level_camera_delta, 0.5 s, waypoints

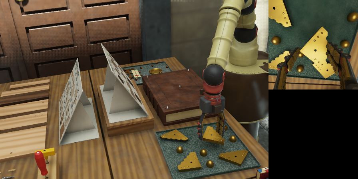R 270 784 1049, -1 100 0, 95 1 31, 79. Base. Camera 1720, -3 46 89, 100 7 0

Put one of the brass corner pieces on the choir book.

R475422557500513500494 B500500500
